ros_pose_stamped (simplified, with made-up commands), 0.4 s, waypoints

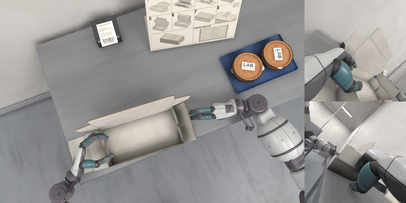R 755 -224 49, 19 77 -61, 14 59 79, 43, tips 21 26 153, 30 88 154, 6 90 155. L 755 189 87, 0 -98 -18, -99 2 -15, 55, tips 24 -20 153, 30 -95 154, 7 -96 154. Base. Camera 706 6 1079, 17 -6 -98, -33 -94 0
right_pose: {position: {x: 0.7548, y: -0.2236, z: 0.0489}, orientation: {x: 0.108, y: 0.891, z: 0.438, w: 0.054}}
right_gripper: {position: 0.0431}
right_thumb: {thumb_x: 0.0214, thumb_y: 0.0257, thumb_z: 0.1529}
right_index: {index_x: 0.0298, index_y: 0.0885, index_z: 0.1544}
right_middle: {middle_x: 0.0061, middle_y: 0.0899, middle_z: 0.1546}
left_pose: {position: {x: 0.7553, y: 0.1891, z: 0.0871}, orientation: {x: 0.500, y: -0.582, z: 0.488, w: 0.417}}
left_gripper: {position: 0.0547}
left_thumb: {thumb_x: 0.0245, thumb_y: -0.0202, thumb_z: 0.1530}
left_index: {index_x: 0.0296, index_y: -0.0950, index_z: 0.1544}
left_middle: {middle_x: 0.0069, middle_y: -0.0957, middle_z: 0.1541}
base: {forward: 0.0000, left: 0.0000, turn_left: 0.000}

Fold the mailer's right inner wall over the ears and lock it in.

right_pose: {position: {x: 0.7580, y: -0.1769, z: 0.0787}, orientation: {x: 0.108, y: 0.889, z: 0.441, w: 0.054}}
right_gripper: {position: 0.0438}
right_thumb: {thumb_x: 0.0214, thumb_y: 0.0256, thumb_z: 0.1529}
right_index: {index_x: 0.0294, index_y: 0.0895, index_z: 0.1547}
right_middle: {middle_x: 0.0061, middle_y: 0.0900, middle_z: 0.1546}
left_pose: {position: {x: 0.7541, y: 0.1881, z: 0.0734}, orientation: {x: 0.500, y: -0.580, z: 0.487, w: 0.421}}
left_gripper: {position: 0.0590}
left_thumb: {thumb_x: 0.0108, thumb_y: -0.0154, thumb_z: 0.1520}
left_index: {index_x: 0.0293, index_y: -0.0942, index_z: 0.1544}
left_middle: {middle_x: 0.0042, middle_y: -0.0948, middle_z: 0.1535}
base: {forward: 0.0000, left: 0.0000, turn_left: 0.001}
